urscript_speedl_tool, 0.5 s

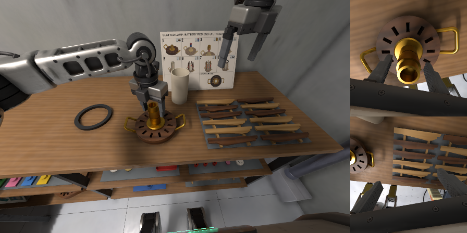R 191 151 372, 0 100 0, 91 0 41, 110. L -80 312 313, 1 100 0, 91 -1 -42, 64. Base. Head -5 48. Camera 423, 0 74 67, 100 0 0

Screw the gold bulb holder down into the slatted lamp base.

speedl(in_tool([0.000, 0.000, 0.000, 0.00, 0.00, 0.00]), a=5) # right
rq_move(0) # right
speedl(in_tool([0.000, 0.000, 0.000, 0.01, 0.01, -1.16]), a=5) # left
rq_move(107) # left
set_base([0.000, 0.000, 0.000])
set_head([0.00, 0.00])
